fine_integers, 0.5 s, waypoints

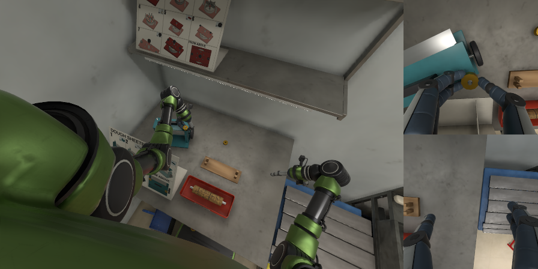R 518 -240 1029, 17 0 -98, 17 -98 3, 126, tips 0 -75 146, 12 74 147, -12 74 147. L 570 366 1020, 0 0 -100, -15 -99 0, 22, tips 0 20 145, 12 -18 146, -12 -19 146. Base. Head 26 57. Camera 98 31 1834, 48 24 -84, 44 -90 0
51823,-23961,102915,31033,2715,2729,12610,0,-7485,14559,1151,7365,14673,-1151,7364,14674,57026,36608,101986,31290,-2300,62,2187,0,2041,14526,1151,-1812,14627,-1152,-1898,14642,0,0,0,4505,9990

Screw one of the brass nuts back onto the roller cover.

51789,-23936,102937,31032,2715,2736,12610,0,-7483,14560,1151,7361,14675,-1152,7361,14675,57015,36688,101998,31291,-2424,52,3035,0,2530,14570,1151,-2282,14644,-1151,-2362,14662,7,-1,1,4477,9987
